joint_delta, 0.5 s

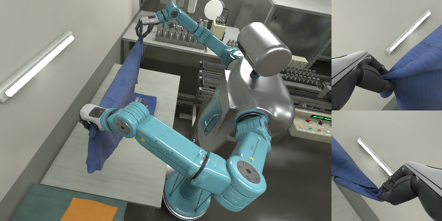R joints 84 58 -52 92 77 -63 12, 572 -312 727, 35 16 -92, 88 30 38, 0, tips 12 37 125, 22 48 125, 5 51 124. L joints 133 60 -121 87 102 -44 14, 568 344 725, 28 -15 -95, -93 21 -31, 0, tips 16 -37 126, 22 -52 126, 4 -45 125. Torso joints 623. Base. Camera 342 680 1219, 1 -69 -73, -98 -15 13

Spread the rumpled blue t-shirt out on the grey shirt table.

R576415453383511322457500t507531486i497481490m500492496 L477427507407561370428500t502467485i496522490m501508495 B500500500
